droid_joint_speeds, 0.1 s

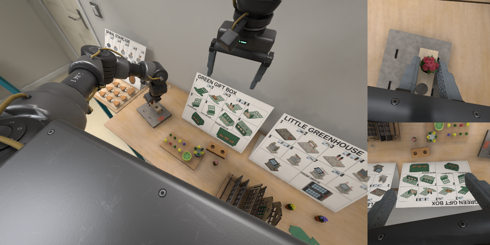R joints 132 -7 -106 88 -70 42 -173, 454 48 514, 0 0 -100, 0 100 0, 110. L joints 73 38 -107 73 -68 -36 17, 573 470 104, 20 49 -85, 92 -38 0, 28. Torso joints 895. Base. Head 25 57. Camera 113 30 777, 49 23 -84, 43 -90 0

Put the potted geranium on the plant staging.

[0.00, -0.01, -0.01, -0.01, 0.00, 0.00, -0.01, 0.00, 0.00, 0.00, 0.00, -0.01, 0.01, 0.00, -0.01, 0.79, 0.000, 0.000, 0.000, 0.00, 0.00, 0.00]
